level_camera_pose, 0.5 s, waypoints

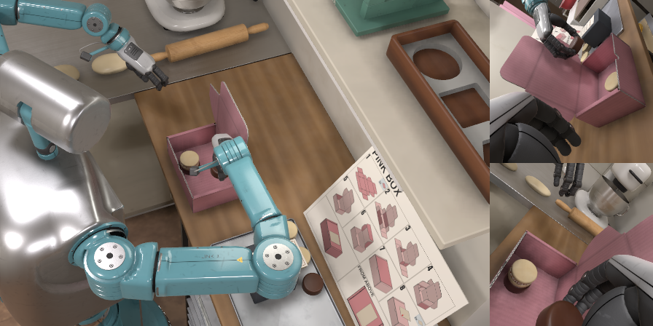R 12 1297 857, 0 100 0, -10 0 100, 44, tips 15 15 124, 21 74 126, 4 73 126. L -179 1292 1119, 28 95 11, -80 17 57, 36, tips 15 -21 124, 21 -72 125, 4 -72 125. Base. Camera 2353, 5 83 56, 100 -6 0
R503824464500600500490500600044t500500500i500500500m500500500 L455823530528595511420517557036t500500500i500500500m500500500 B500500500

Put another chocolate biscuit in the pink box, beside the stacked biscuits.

R496837484500600500492500600029t501513498i499493498m500495499 Li500499500
